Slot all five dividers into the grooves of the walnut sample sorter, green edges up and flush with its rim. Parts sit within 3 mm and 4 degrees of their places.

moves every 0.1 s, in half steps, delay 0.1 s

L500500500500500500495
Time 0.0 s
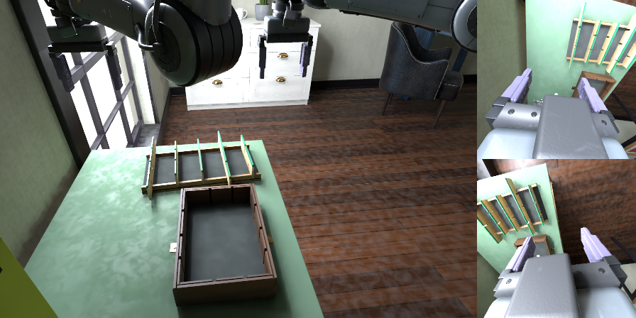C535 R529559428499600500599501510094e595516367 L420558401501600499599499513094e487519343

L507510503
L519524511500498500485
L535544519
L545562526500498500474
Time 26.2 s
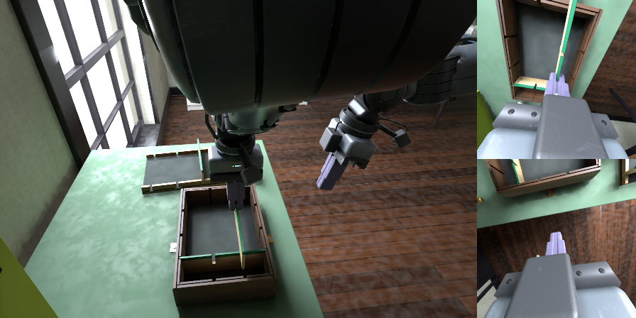C535 R542594363475597496489502599000e642516344 L499603354501600499599499513004e506499280

hold
hold
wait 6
L503502499
L503506499
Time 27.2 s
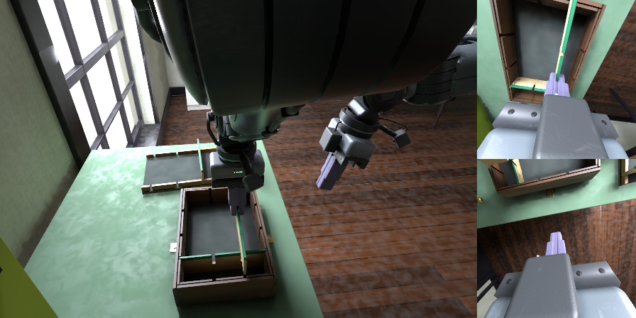C535 R542594363475597496489501599000e642516344 L499605354501600499599499513004e506499280

L500508500
L500508500
L500508500
L500508500
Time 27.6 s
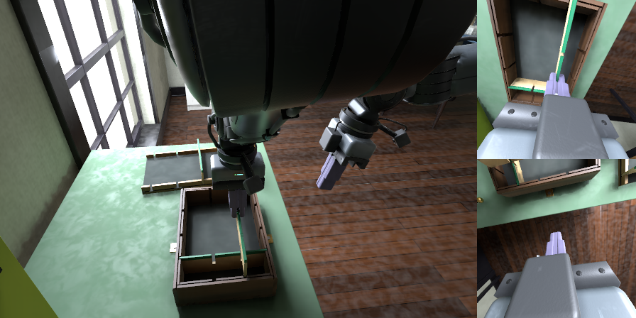C535 R542594363475597496489501599000e642516344 L500607354501600499599499513004e506500281

L498508499
L498508499
L500506500
hold
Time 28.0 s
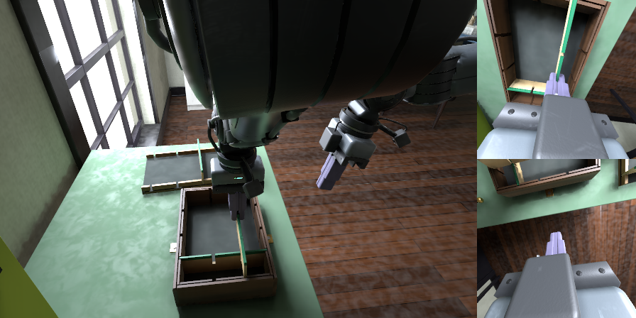C535 R542594363475597496489501599000e642516344 L500609354501600499599499513004e507501282

hold
hold
L500504500
L500508500
L500510500
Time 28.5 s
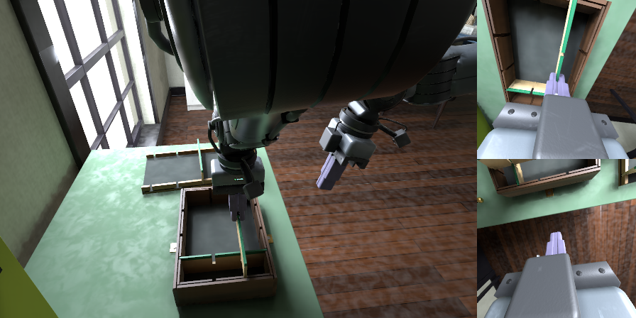C535 R542594363475597496489501599000e642516344 L500610354501600499599499513004e507501282

L500512500
L500512500
L500510500
L500510500
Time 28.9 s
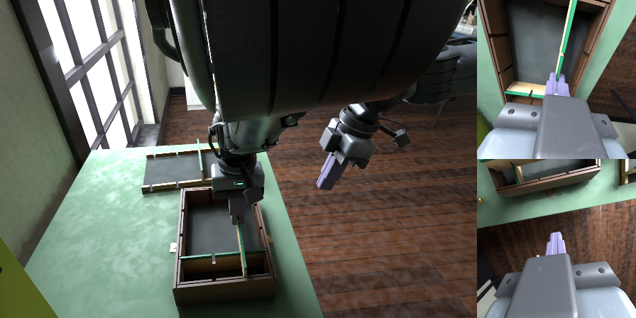C535 R542594363475597496489501599000e642516344 L500612354501600499599499513004e507502283

L501510498
L500506500
L500504500
L500504500
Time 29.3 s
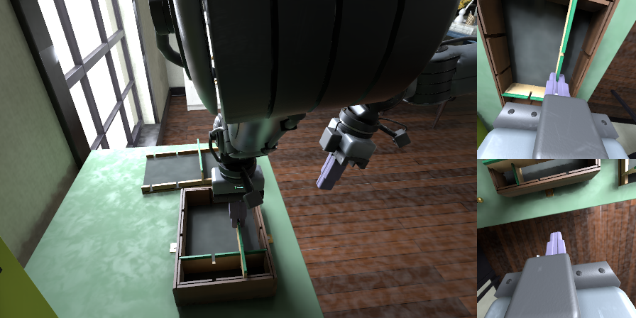C535 R542594363475597496489501599000e642516344 L500614354501600499599499513004e507502284

hold
hold
hold
L500502500
L500506500
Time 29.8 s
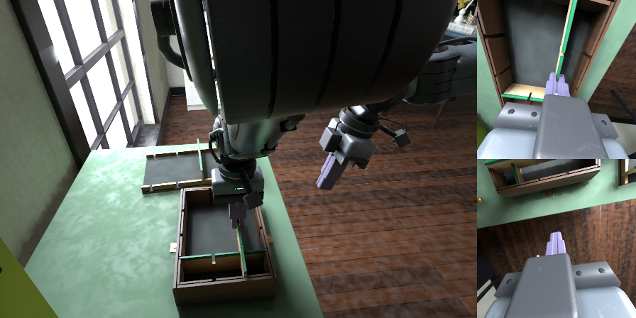C535 R542594363475597496489501599000e642516344 L500615354501600499599499513004e507503285

L500510500
L500512500
L500514500
L500514500
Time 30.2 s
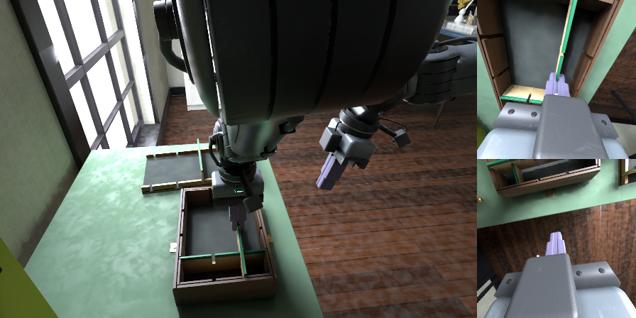C535 R542594363475597496489501599000e642516344 L500617354501600499599499513004e507503286

L499510502
L500508500
L500504500
hold
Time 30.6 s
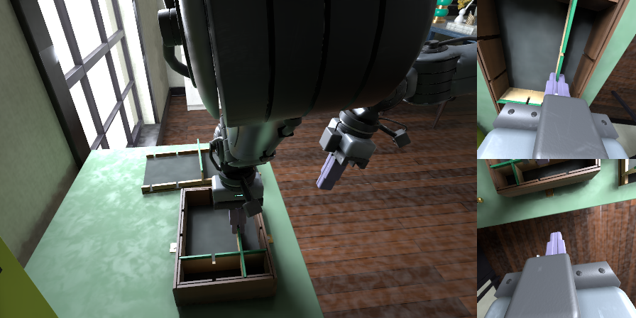C535 R542594363475597496489501599000e642516344 L500619354501600499599499513004e507504287

hold
L500504500500498500520
hold
L500504500500500500500
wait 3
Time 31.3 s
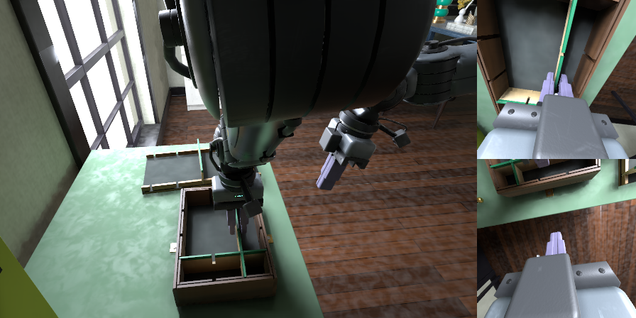C535 R542594363475597496489501599000e642516344 L500619354501600499599499513021e507504287

hold
hold
L500480500
L499458502
L501446512
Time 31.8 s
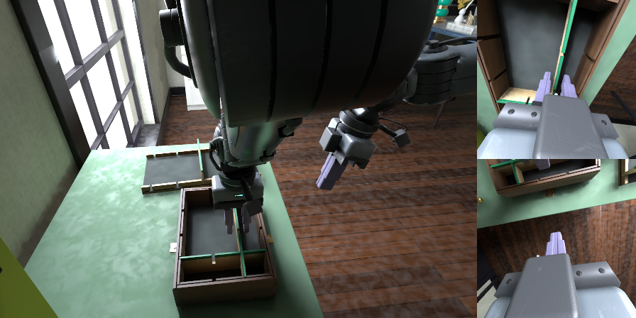C535 R542594363475597496489501599000e642516344 L500618354501600499599499513024e507504286

L504446529
L505462555500498500500
L506482578
L509494590500498500500
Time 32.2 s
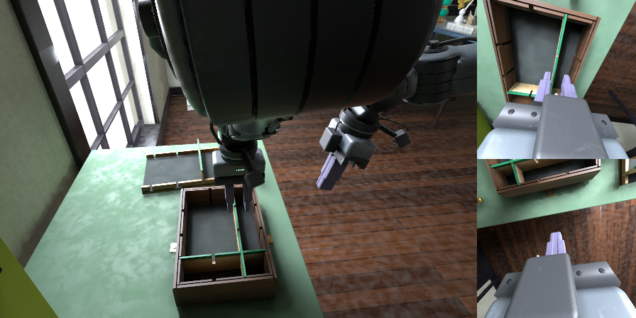C535 R542594363475597496489502599000e642516344 L500607360501600499599499514024e505503285

L509498590500498500500
L509498590500496500500
L509498590
L509498590500498500500
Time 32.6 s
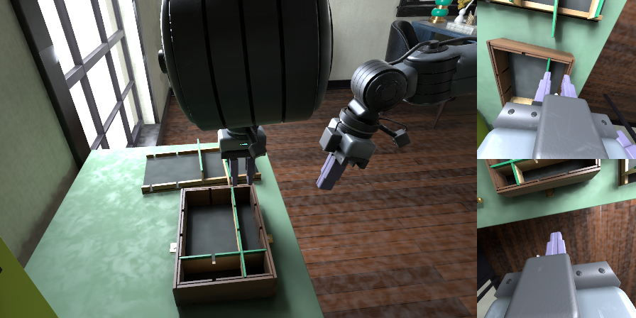C535 R542594363475597496489501599000e642516344 L502606381501600499599499516024e503512300

L509498590500498500500
L508498592500498500500
L508498592500498500500
L509496590500498500500
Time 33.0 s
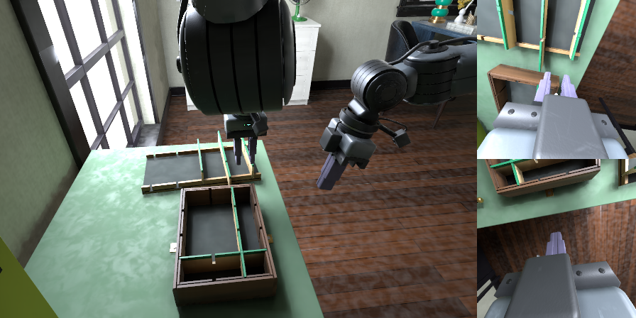C535 R542594363475597496489501599000e642516344 L504606401501600499598499517024e501518319

L509498588500498500500
L509508579500498500500
L505522564
L504542539
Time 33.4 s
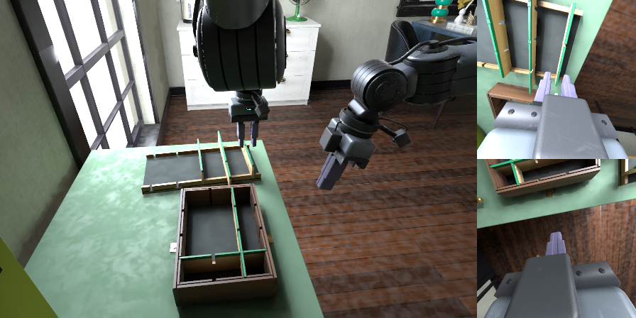C535 R542594363475597496489501599000e642516344 L506606420501600499598499519024e503519338

L501556516
L500550504
L499534502503498499500
L497516501
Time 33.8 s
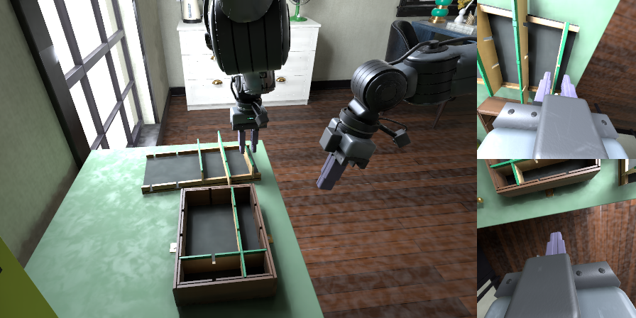C535 R542594363475597496489501599000e642516344 L507617426501600499598499519024e505518349

L499506497500500500500
hold
hold
hold
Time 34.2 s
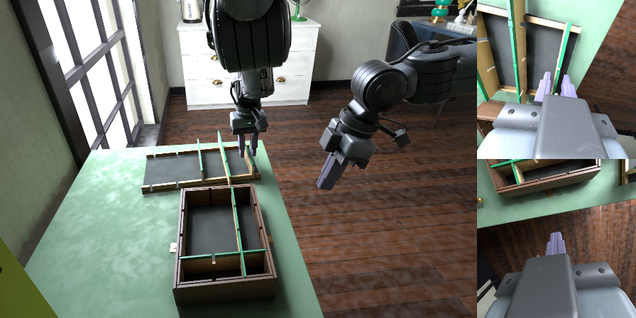C535 R542594363475597496489501599000e642516344 L506619426501600499598499520024e505518350

hold
L500500500500500500476
hold
hold
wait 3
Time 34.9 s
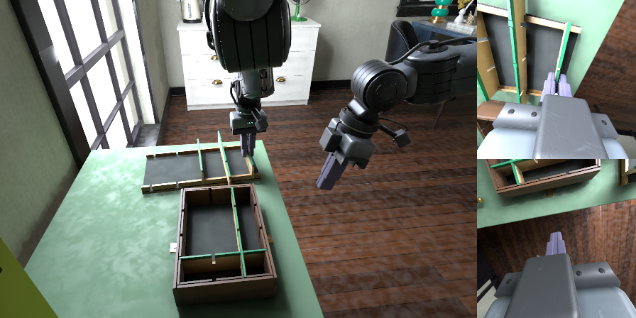C535 R542594363475597496489501599000e642516344 L506619426501600499598499520004e505518349

hold
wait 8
Le478504494
Le461506493
Le462504496
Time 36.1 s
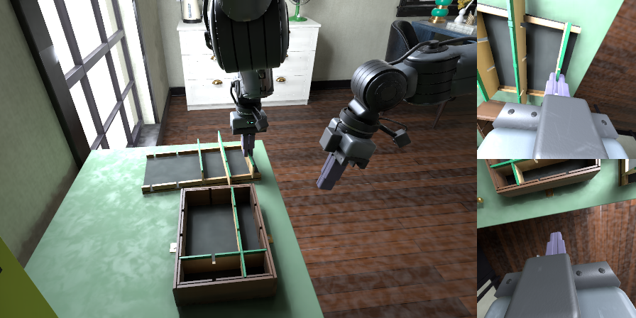C535 R542594363475597496489501599000e642516344 L507619426501600499598499520004e503518349

Le464502501
Le463500503
L498498499e470500503
L498492499
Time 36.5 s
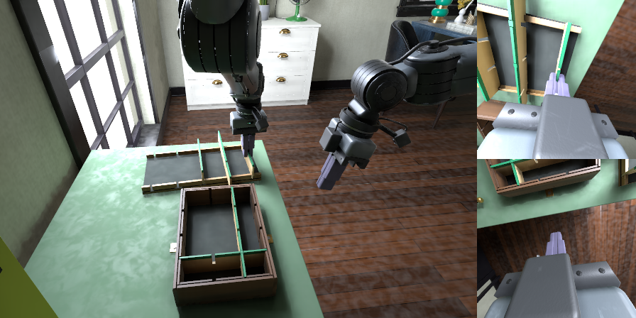C535 R542594363475597496489501599000e642516344 L507619426501600499598499520004e495519349

L500484500
L500476500
L500468500
L498460499
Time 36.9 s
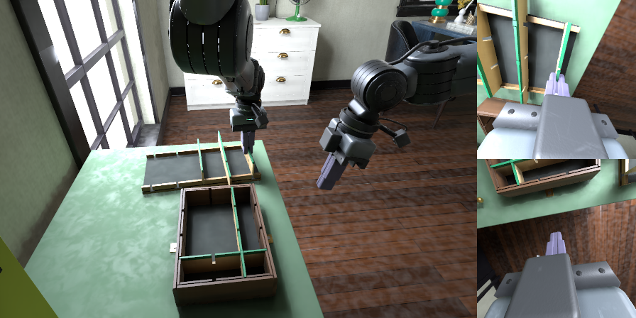C535 R542594363475597496489501599000e642516344 L506615426501600500598499520004e493519347

L497454496500498500500
L497448488500494500500
L495454473500486500500
L493476455500474500500
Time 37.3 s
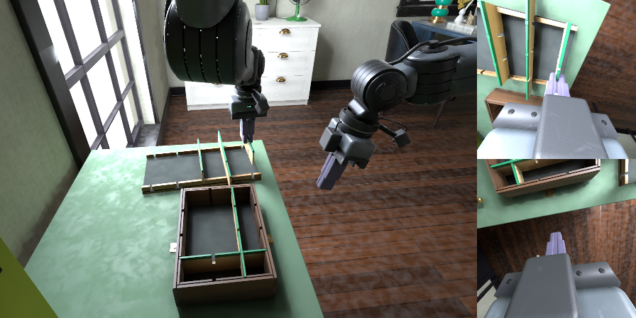C535 R542594363475597496489501599000e642516344 L506605425501600500598499522004e492520341

L491492443500468500500
L491498438499466502500
L491498438497464501500
L491500438498464499500
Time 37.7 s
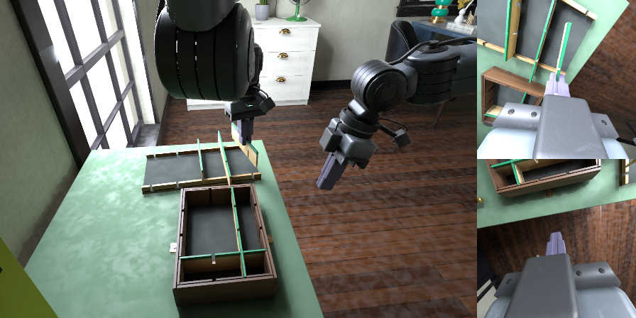C535 R542594363475597496489502599000e642516344 L504601413501600500590499543004e492520328

L489500438500466500500
L488500437500466500500e496488438
L489500438500466500500
L489500439500466500500
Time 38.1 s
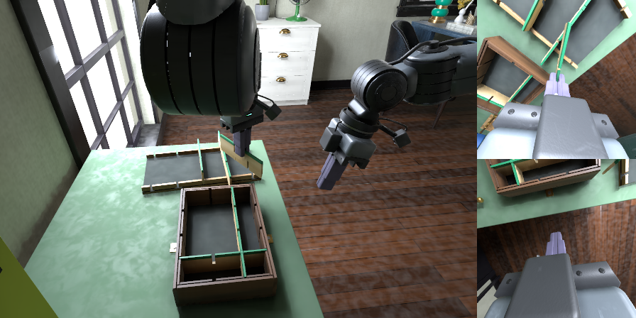C535 R542594363475597496489502599000e642516344 L502601399502600500575499566004e493518314

L493500439500466500500
L491500438500466500500
L489500438499466502500
L489500438499466502500
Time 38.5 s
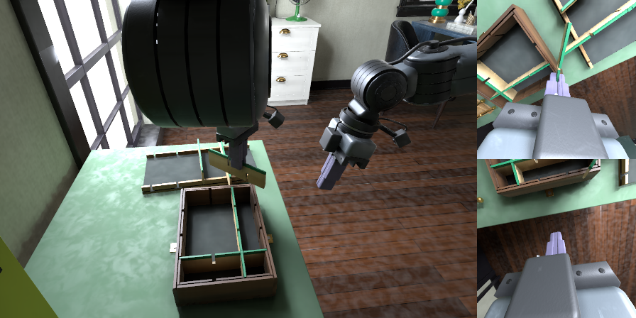C535 R542594363475597496489502599000e642516344 L500601385502600501555499584004e496514302

L491500438500466500500
L491500438500466500500
L489500438500466500500
L487500439500466500500
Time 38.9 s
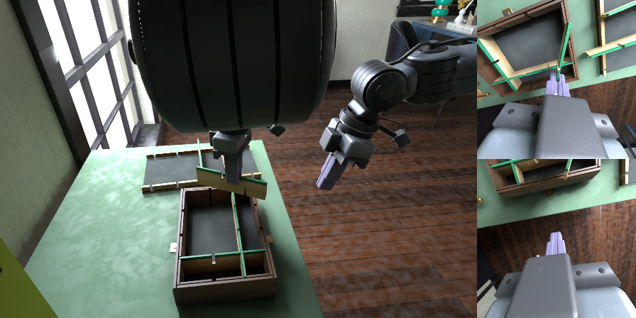C535 R542594363475597496489502599000e642516344 L498601371501600501531499595004e502508291

L489500438500466500500
L491498438499464502500e540464466
L490500440499466502500e521466465
L491506449500472500500e511472472
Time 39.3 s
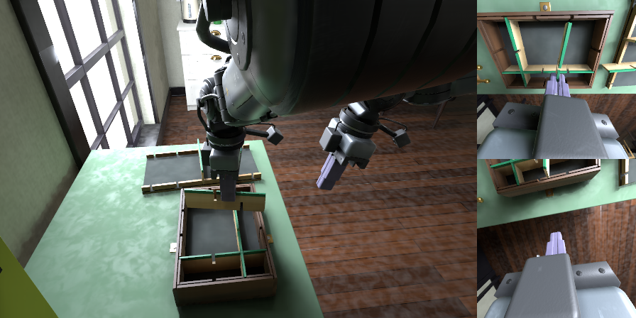C535 R542594363475597496489502599000e642516344 L496601358501600501504499600004e513500283

L494512462500478500500e506482483
L499520479500488500500e494496493
L499522493
L498512499
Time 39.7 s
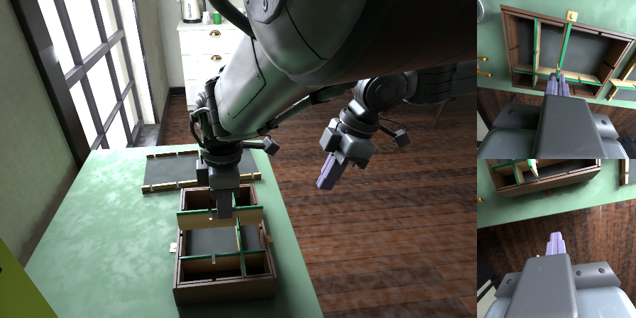C535 R542594363475597496489501599000e642516344 L495604349500600501487499599004e514496279

hold
L502500501
hold
hold
hold
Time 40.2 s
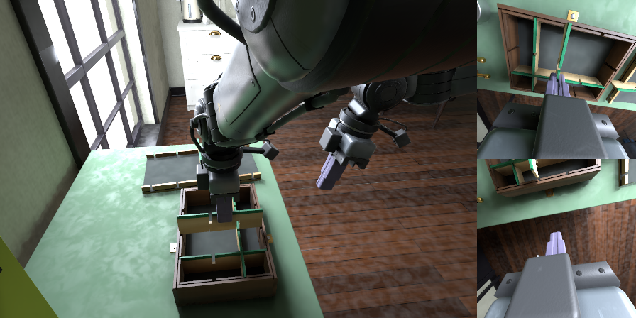C535 R542594363475597496489501599000e642516344 L495605349500600501487499599004e513497279

L500502500
L502504501
L502504501
L502506501
L499508502
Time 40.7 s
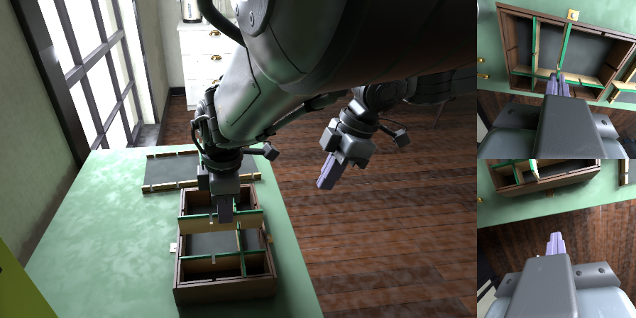C535 R542594363475597496489501599000e642516344 L495606349500600501487499599004e513497279

L499508502
L500508500
L500508500e493504501
L500508500
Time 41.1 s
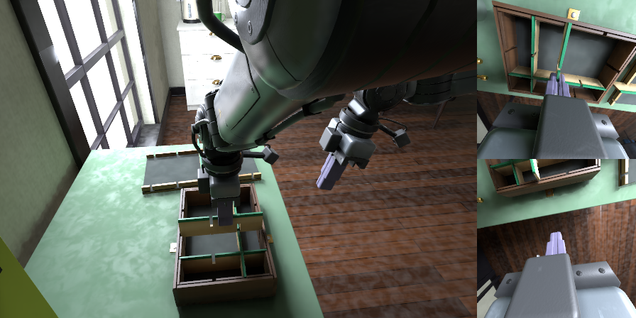C535 R542594363475597496489501599000e642516344 L495608349500600501487499599004e513498280

L500506500
hold
hold
hold
L500504500
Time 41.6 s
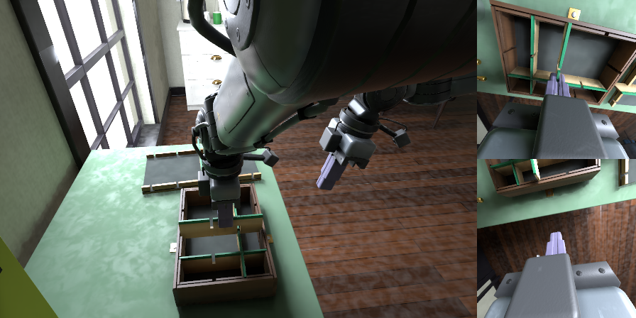C535 R542594363475597496489501599000e642516344 L495609349500600501487499599004e512498281

L500508500
L500510500
L500512500
L500512500
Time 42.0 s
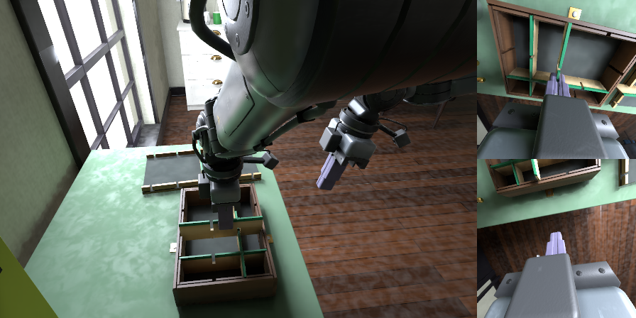C535 R542594363475597496489501599000e642516344 L495611349500600501487499599004e512499281

L500512500
L500510500
L500508500
L500508500
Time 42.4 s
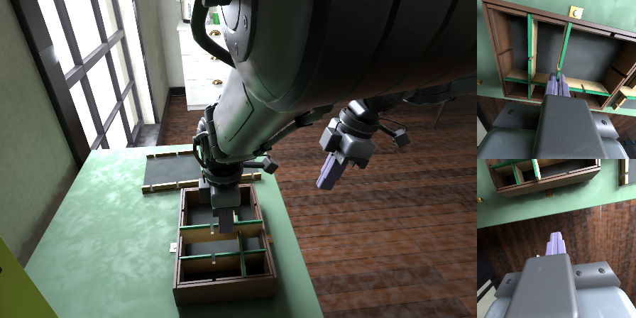C535 R542594363475597496489501599000e642516344 L495613349500600501487499599004e512500283

L500506500
hold
hold
L500502500
L500506500
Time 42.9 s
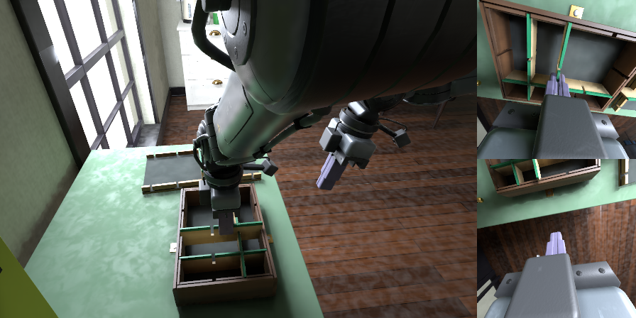C535 R542594363475597496489501599000e642516344 L495614349500600501487499599004e512500283

L500510500
L500514500
L499516502
L499514502
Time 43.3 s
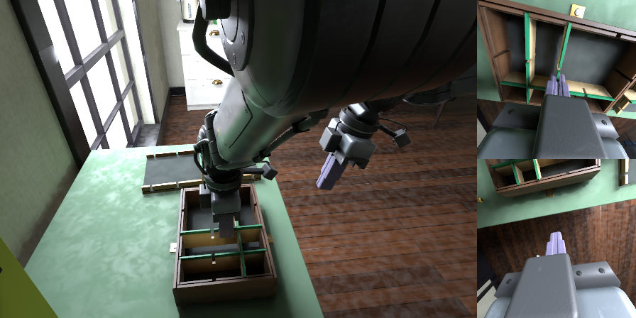C535 R542594363475597496489501599000e642516344 L495617349500600501487499599004e512501284

L500512500
L502508501
L502504501
hold
hold
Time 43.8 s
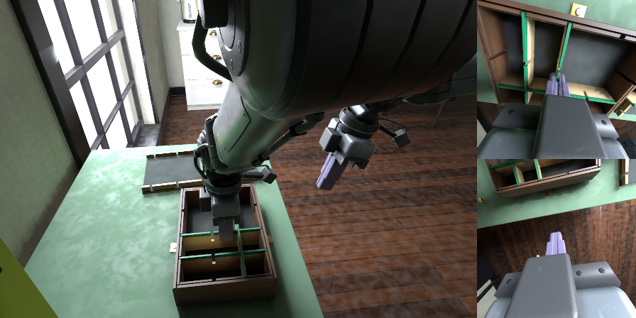C535 R542594363475597496489501599000e642516344 L495619349500600501487499599004e512502286

L502504501500500500520
hold
hold
hold
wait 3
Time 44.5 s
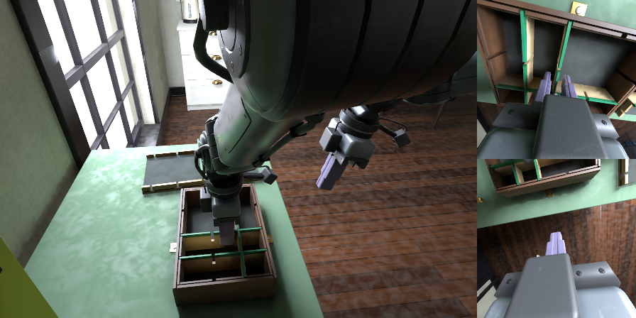C535 R542594363475597496489501599000e642516344 L495619349501600501487499599024e512503286

hold
Le485500495
Le463500489
Le450500488
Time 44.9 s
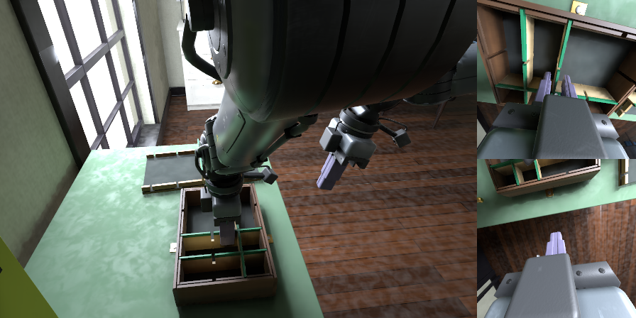C535 R542594363475597496489501599000e642516344 L495619350500600501487499599024e510503285

Le445500490
L500498500e447500491
L500482500e456492486
L502462501
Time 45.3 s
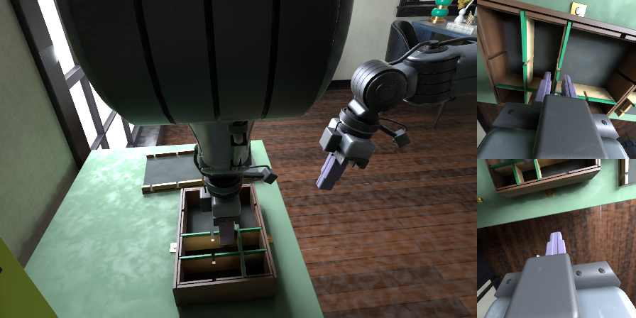C535 R542594363475597496489501599000e642516344 L495619350500600501487499599024e499503283

L501450507500496500500
L499446517500490500500e506488483
L496460531500480500500
L497482545500470500500
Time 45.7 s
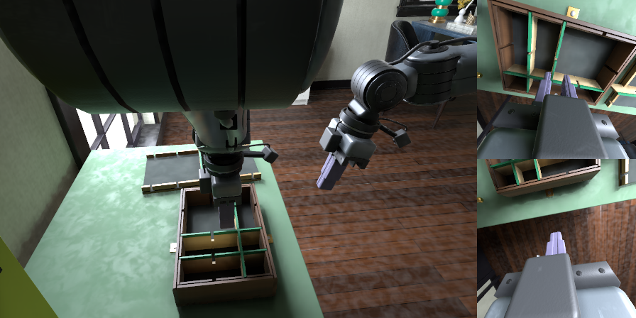C535 R542594363475597496489501599000e642516344 L495608352500600501482499598024e497500279

L501494554501466498500
L499498555500466500500
L494498555500466500500
L494498555500466500500
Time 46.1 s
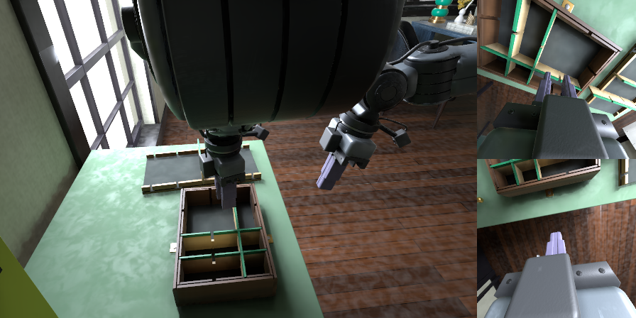C535 R542594363475597496489501599000e642516344 L495606364500600501457499590024e503504286

L497500554500466500500
L497500554499466502500
L497498554499464502500e501522545
L495498553500466500500
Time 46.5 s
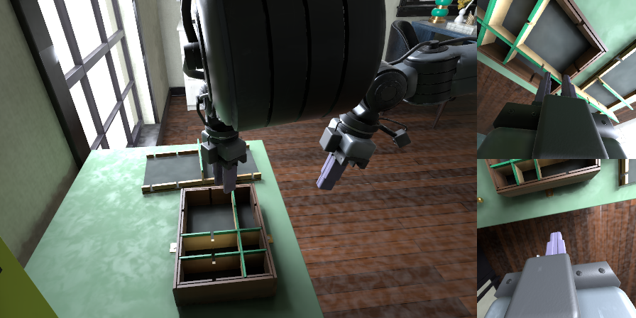C535 R542594363475597496489501599000e642516344 L494606376500600501434499575024e508510296

L495498553500466500500
L497498554500466500500
L497498554500466500500
L496498556500466500500
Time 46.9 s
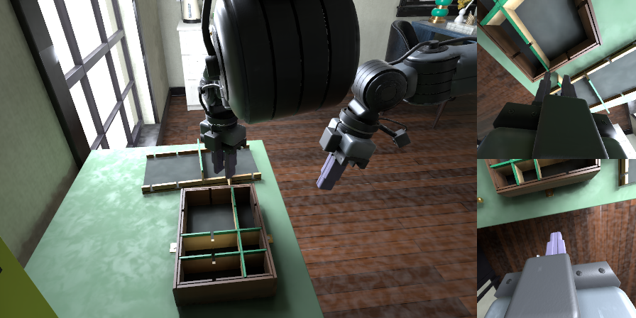C535 R542594363475597496489501599000e642516344 L493606389500600501417499555024e509514307

L496498556500466500500
L495498553499464502500e496512551
L495498553499464502500
L494498555500466500500
